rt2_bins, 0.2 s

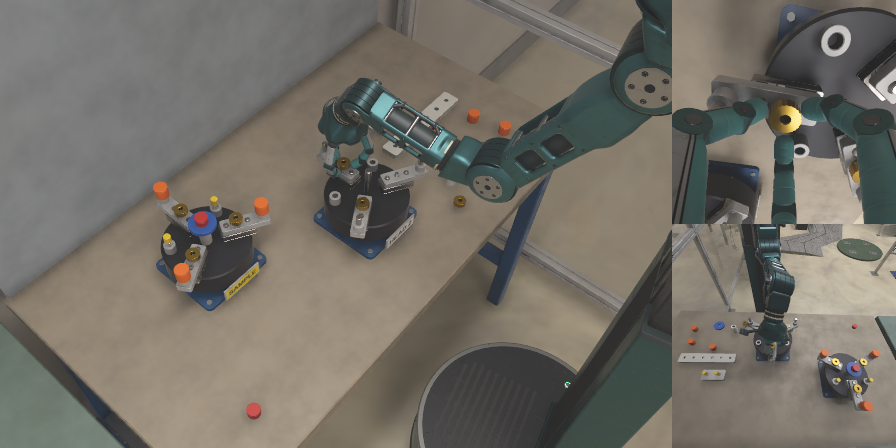R 566 -51 137, 0 0 -100, -85 53 0, 33, tips 0 -24 153, 22 13 152, -21 12 153. Camera 120 824 1221, 28 -53 -80, -88 -47 1

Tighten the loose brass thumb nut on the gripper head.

0 128 128 128 128 128 128 214 128 132 128 125 126 128 132 126 128
